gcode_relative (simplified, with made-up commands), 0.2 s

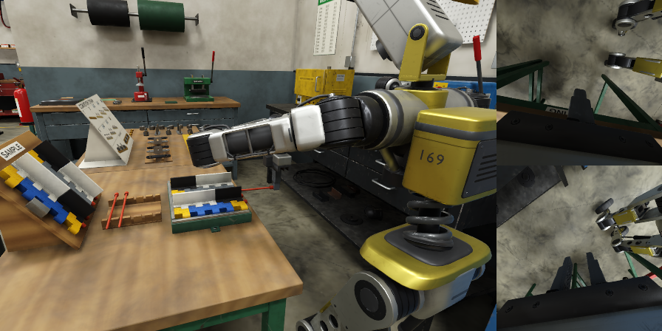R 291 -215 153, 0 0 -100, -91 41 0, 28. L 360 156 37, 0 0 -100, -99 13 0, 0. Base. Camera -355 612 412, 85 -41 -34, -43 -90 2

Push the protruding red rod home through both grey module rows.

T2 G91 G1 X1.2 Y4.8 Z1.0
